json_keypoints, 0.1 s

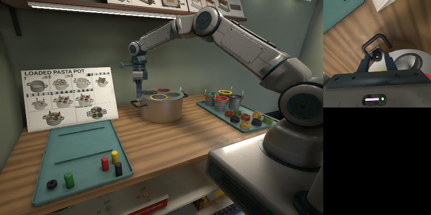R 676 254 1035, 0 0 -100, 91 -42 0, 38. Base. Camera -141 531 1308, 83 -42 -38, -44 -90 2
{"arm": {"points": [675.9, 254.3, 1155.3, 649.2, 266.8, 1035.4, 701.9, 242.1, 1035.2]}, "base": [0.0, 0.0, 0.000]}

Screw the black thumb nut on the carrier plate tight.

{"arm": {"points": [676.2, 254.9, 1154.5, 646.7, 253.2, 1034.6, 704.8, 256.4, 1034.4]}}
